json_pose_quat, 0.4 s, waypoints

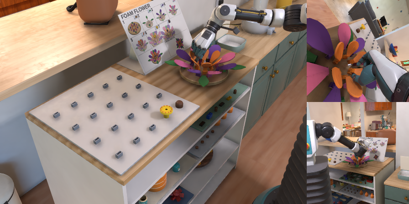R 489 -492 70, 25 -13 -96, 59 80 5, 19, tips 15 23 124, 14 70 125, 7 44 64, -10 42 57, -22 41 51. Base. Camera 796 781 774, -6 -80 -59, -100 8 -2
{"arm": {"position": [0.489, -0.492, 0.070], "rotation": [0.141, 0.313, 0.939, -0.020], "gripper": 0.019, "thumb": [0.015, 0.023, 0.124], "index": [0.014, 0.070, 0.125], "middle": [0.007, 0.044, 0.064], "ring": [-0.010, 0.042, 0.057], "little": [-0.022, 0.041, 0.051]}, "base": [0.000, 0.000, 0.000]}

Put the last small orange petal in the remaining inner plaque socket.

{"arm": {"position": [0.504, -0.441, 0.128], "rotation": [0.115, 0.326, 0.938, 0.003], "gripper": 0.064, "thumb": [0.015, -0.005, 0.122], "index": [0.016, 0.097, 0.123], "middle": [0.007, 0.043, 0.074], "ring": [-0.010, 0.040, 0.066], "little": [-0.021, 0.039, 0.059]}}
